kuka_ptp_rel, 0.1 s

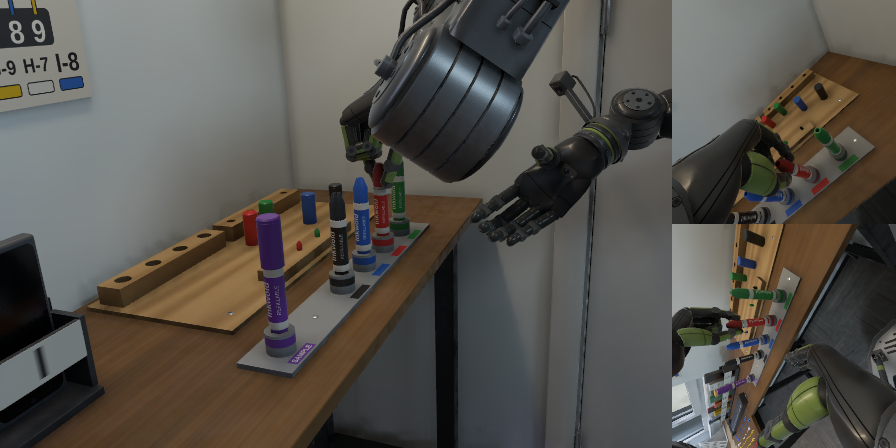R joints -22 11 -36 111 49 -37 76, 233 113 840, -6 100 8, 61 10 -79, 96, tips 15 -12 123, 21 106 124, 4 106 125, -13 107 122, -28 104 102. L joints 14 37 -45 127 3 -91 65, 386 178 851, 0 0 -100, -97 -23 0, 1, tips 7 -34 125, 23 -57 126, 7 -44 71, -9 -41 62, -21 -40 56. Torso joints 476. Camera -161 775 1045, 70 -65 -30, -70 -71 -6

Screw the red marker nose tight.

L: GRIP(0.0)
